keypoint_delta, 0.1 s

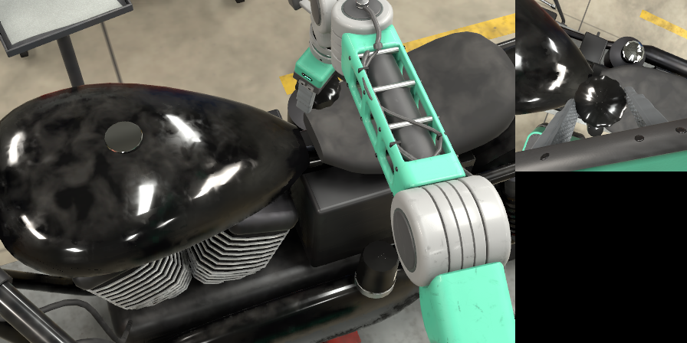R 82 1024 821, -6 97 24, 61 -16 78, 70. Camera 2087, -1 84 54, 100 2 0

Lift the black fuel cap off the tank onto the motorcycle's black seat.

R544535515503499515507502491
